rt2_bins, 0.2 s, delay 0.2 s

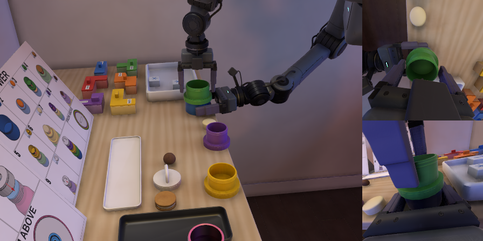R 480 -18 20, 86 51 -9, 51 -86 0, 81. L 477 -20 82, 0 0 -100, 95 32 0, 88. Base. Camera 156 955 557, 31 -81 -50, -94 -35 -3

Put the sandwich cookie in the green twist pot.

0 128 128 128 128 128 128 58 128 128 133 128 128 128 15 128 128 128
